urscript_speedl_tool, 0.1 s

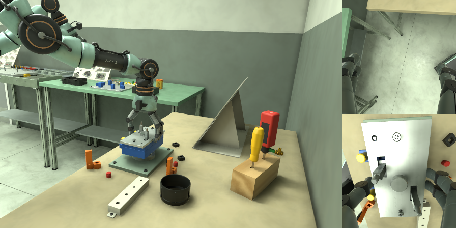R -82 322 826, 0 100 0, 92 0 -38, 84, tips 0 -50 146, 12 51 147, -12 50 147. L -415 78 1172, 41 88 23, -20 33 -92, 126, tips 0 75 145, 12 -74 147, -12 -74 147. Base. Camera 418, 1 28 96, 100 -5 0

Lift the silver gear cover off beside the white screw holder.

speedl(in_tool([0.000, 0.000, 0.000, 0.00, 0.00, 0.00]), a=5) # right
rq_move(119) # right
set_thumb([0.000, 0.048, -0.020]) # right
set_index([0.000, -0.038, -0.008]) # right
set_middle([0.000, -0.042, -0.010]) # right
speedl(in_tool([0.000, 0.000, 0.000, 0.00, 0.00, 0.00]), a=5) # left
rq_move(0) # left
set_thumb([0.000, 0.000, 0.000]) # left
set_index([0.000, 0.000, 0.000]) # left
set_middle([0.000, 0.000, 0.000]) # left
set_base([0.000, 0.000, 0.00])
